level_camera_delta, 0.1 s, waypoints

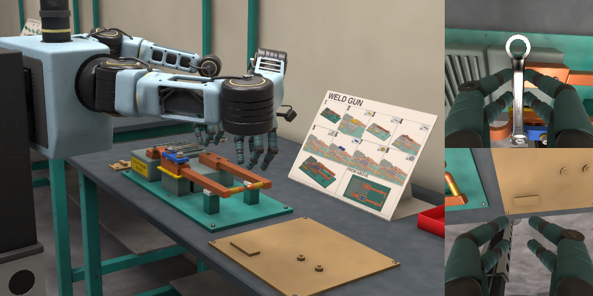R 71 413 1344, -16 98 -8, 46 0 -89, 25, tips 19 -21 131, 19 21 132, -19 20 131, -19 -20 131. L -38 487 1792, -2 100 -1, 58 0 -82, 10, tips 19 12 130, 19 -14 131, -19 -14 131, -19 13 130. Base. Camera 611, 0 27 96, 100 -1 0

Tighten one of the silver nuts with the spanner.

R501501500500501500501t500500500i500500500m500500500r500501500 L520500460500536499490t500483492i500528485m500528485r500475486 B500500500
